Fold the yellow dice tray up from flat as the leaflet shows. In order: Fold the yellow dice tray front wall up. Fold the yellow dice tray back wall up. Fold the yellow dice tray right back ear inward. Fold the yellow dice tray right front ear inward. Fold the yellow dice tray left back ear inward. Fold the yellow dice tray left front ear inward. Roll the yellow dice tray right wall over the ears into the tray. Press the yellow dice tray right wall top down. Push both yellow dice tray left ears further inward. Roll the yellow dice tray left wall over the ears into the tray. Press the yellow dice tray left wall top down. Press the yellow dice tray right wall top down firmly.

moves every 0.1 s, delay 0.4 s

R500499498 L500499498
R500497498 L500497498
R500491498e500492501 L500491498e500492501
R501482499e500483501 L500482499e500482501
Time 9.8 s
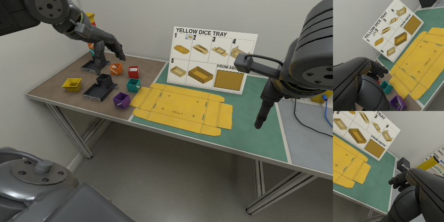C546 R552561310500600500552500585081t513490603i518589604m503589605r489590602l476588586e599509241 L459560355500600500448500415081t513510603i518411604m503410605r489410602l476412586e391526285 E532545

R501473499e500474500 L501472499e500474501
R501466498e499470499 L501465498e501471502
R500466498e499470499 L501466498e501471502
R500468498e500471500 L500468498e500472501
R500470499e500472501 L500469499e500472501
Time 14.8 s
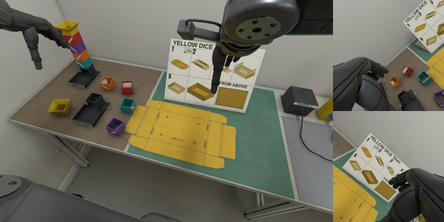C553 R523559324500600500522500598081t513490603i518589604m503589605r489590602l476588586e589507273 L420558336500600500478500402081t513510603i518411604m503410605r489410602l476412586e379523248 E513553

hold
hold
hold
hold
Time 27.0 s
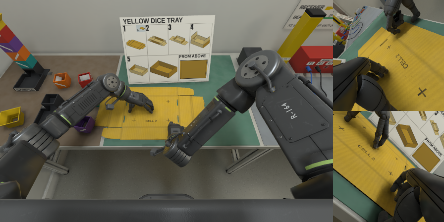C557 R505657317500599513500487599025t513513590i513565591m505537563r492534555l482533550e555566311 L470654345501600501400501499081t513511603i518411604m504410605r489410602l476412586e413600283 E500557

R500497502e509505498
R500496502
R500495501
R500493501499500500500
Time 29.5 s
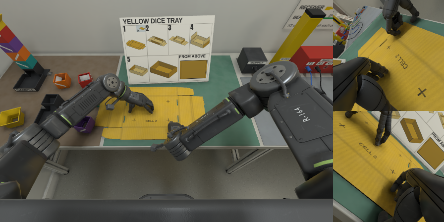C557 R505658317500600504500496600024t513513590i514564590m505537563r492534555l482533550e565571309 L470654345501600501400501499081t513511603i518411604m503410605r489410602l476412586e413600283 E500557

R501501503i499504502 Lm501502501
Ri499505503 Lm501502502
hold
hold
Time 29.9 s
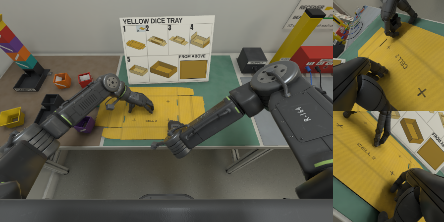C557 R505658319500600504500496600025t513513591i514563590m505537563r492534555l482533550e565571309 L470654345501600501400501498081t513511603i518411604m503410605r489410602l476412586e413600283 E500557

Ri499506502
Rt500502499
R500501502
R500499501i499506502
R500498501
R501497501t501502499i499505502 Lm502502500
R501496501
R500494501i500498499m500500499l500500499
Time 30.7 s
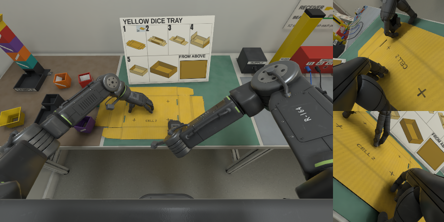C557 R505658320500600505500495600025t513513591i513565591m505537563r492534555l482533550e565571309 L470654346501600501400501498081t513511603i518411604m503410606r489410602l476412586e413600284 E500557

R500493501t500506499i502491497m500500498r500500499l500500498 Lm501503501
R500493501t500511498i502485495m500500497r500500497l501500498e499492502
R501493500t500513497i502485495m500500497l501500498
R500494500t499495501i499505501m500500501r500500501l500500501
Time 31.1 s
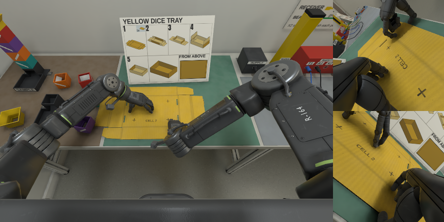C557 R505657319500600504500496600027t514513590i512570593m505537563r492534555l482533550e565570309 L470654345501600501400501498081t513511603i518411604m504410605r489410602l476412586e413600283 E500557

hold
hold
Rm500500501r500500501
hold
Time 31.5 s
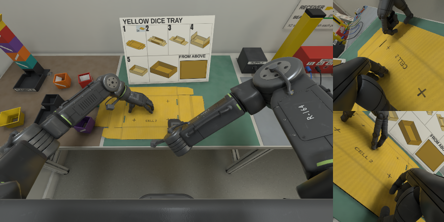C557 R505655320500600504500496600011t514523589i515556588m505537560r492534553l482533548e565569309 L470654345501600501400501498081t513511603i518411604m504410605r489410602l476412586e413600283 E500557

hold
R501492504499500500500t500498500i500502500 L498497499501501501500m500503502
R502484509498500499500t499497500 L496491500503501500500
R503477518497500499500t500494502i500505502 L491485504505501499500
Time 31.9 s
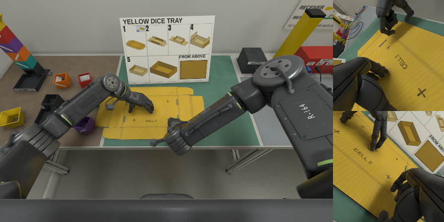C557 R505655320500600504500496600024t513514590i513565591m505537562r492534555l482533550e565568309 L470654345501600501400501498081t513511603i518411604m504410605r489410602l476412586e413600283 E500557

R503474526496500499500t500497500i499502500e509473503 L486482509506500497500m500500499
R502481537496500500500t500494504i499506505 L480484514506500497500m500498499
R500489546496500500500t500497503i500503503e502482502 L475489518507500496500
R500496552496500500500t500493508i500505508 L472494522507500497500
R499498555497500500500t500497504i500501502 L471496523507499497500
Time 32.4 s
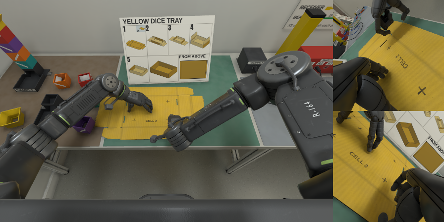C558 R505651322500600502500498600029t512511591i513568591m505536562r492534555l482533550e567565310 L469652345501600503400501499081t513511603i518411604m504413607r489410602l476412586e411599282 E500557

R499500556497500501500t500495505i500506506e490496502 L471497523506499497500
R499501557497500501500i500503503 L471496523506499497500
R499500557t500494506i500508506e487509501 L471497522507500497500
R498500557498500501500t501497504i500502503e487520500 L471497522507500497500
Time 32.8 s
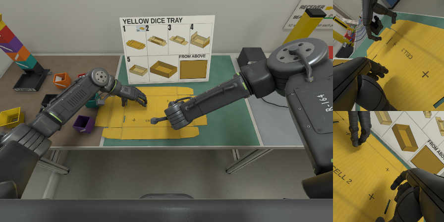C557 R505647335501600498500502600038t513505596i513574597m505536562r492534555l482533550e568558310 L462648351505599510400505500081t513511603i518411604m504411606r489410602l476412586e409597282 E500557

R499500556498500500500t501494503i501505502e487528498 L470497522507499497500
R500501553498500500500t500498501i501500501 L471497523507499498500
R501501545498500500500t499494499i500506499 L475498520506499498500
R503501535t499495499i500504499 L480498515
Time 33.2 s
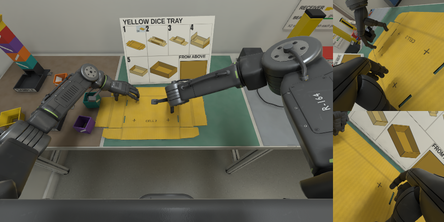C558 R505647350501600494500506600045t513500601i512579602m505536562r492534555l482533550e564558311 L454648358508598516400509499081t513511603i518411604m504411606r489410602l476412586e409596283 E500557

R502500521 L488499508503500499500
R502500510 L494498504
hold
R501500500500500500500
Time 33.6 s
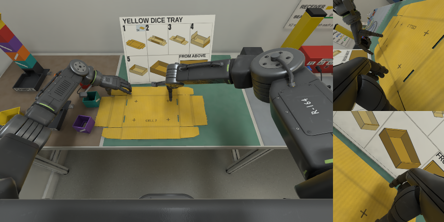C558 R504647370501600490500510600054t513494605i513585605m505536562r492534555l482533550e560565310 L444646366512596524401512499081t513511603i518411604m504411606r489410602l476412586e410593286 E500557

R501500499
hold
hold
hold
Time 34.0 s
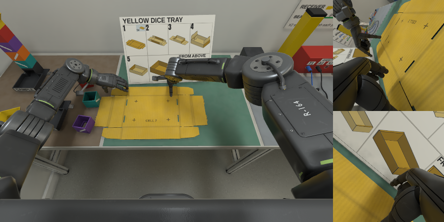C558 R504647375501599490500510599060t512490603i513588604m505536562r492534555l482533550e556567310 L441646369513596526401514500081t513511603i518411604m504411606r489410602l476412586e412592288 E500557

hold
L501499498
R501499498 L502498497
hold
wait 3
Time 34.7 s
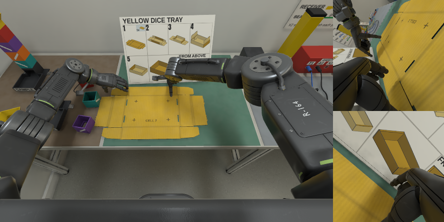C558 R504647375501599489500511599060t512489603i513588604m505536562r492534555l482533550e556567310 L440646369513596526401513500081t513511603i518411604m504411606r489410602l476412586e412592288 E500557

Rm500500501
Ri502501500m500501510r500499504l501499501
Ri503501500m499510527r499502522l501498512
Ri504501500m498533539r497523542l499509533
Ri503500500m499550531r497546542l495536539
Rm500537516r499553524l493555523
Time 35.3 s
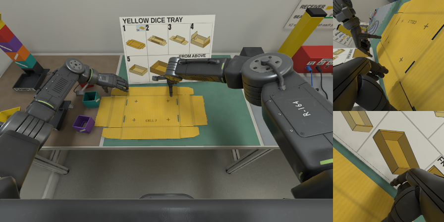C558 R504647375501599489500511599060t512489603i513588604m505536563r492534555l482533550e556567310 L441646369513596526401513500081t513511603i518411604m504411606r489410602l476412586e411592288 E500557

Rm500521502r500532506l495546504
Rm500510500r501515498l500520496
Rr500507498l500508496
Rm500504500r500505499l500504498
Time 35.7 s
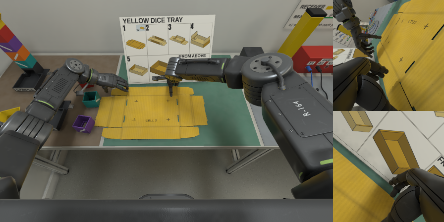C558 R504647375501599489500511599079t512489603i517589604m503574605r489563602l479552590e556567310 L441646369513596526401513500081t513511603i518411604m504411606r489410602l476412586e411592288 E500557

hold
hold
hold
hold
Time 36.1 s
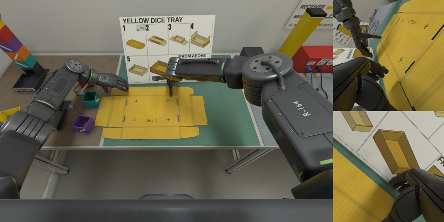C558 R504647375501599489500511599081t512489603i517589604m504589606r490587602l477585588e556567310 L441646369513596526401513500081t513511603i518411604m504411606r489410602l476412586e411592288 E500557

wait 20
R501504499 L500505501
R500510500500500501500 L500511503
R500514500 L500515503
R501514499 L501515502
R501511499 L501512500
R501509498 L501509498
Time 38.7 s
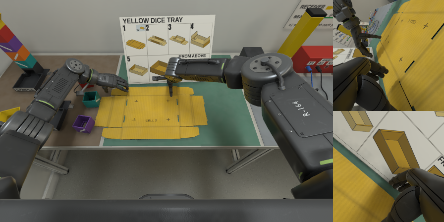C558 R504647375501599489500511599081t512489603i517589604m504590605r490590602l476588586e556567310 L441647369513596526401513500081t513511603i518411604m504411606r489410602l476412586e412592288 E500557

R503505496 L503505496
R506502494 L506502494
R510500492 L510500491
R514499489 L514499488
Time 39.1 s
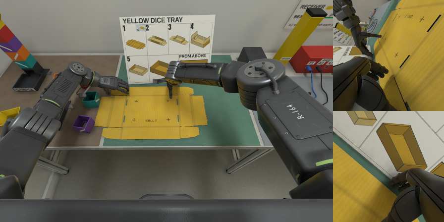C558 R504652376500599489499511599081t512489603i517589604m504590605r490590602l476588586e555570309 L440652370513596526401514500081t513511603i518411604m504411606r489410602l476412586e416592290 E500557

R518499485 L518498485
R522499482 L522498482e490508485
R524499479 L524498479
R524500477 L525499477500500499500
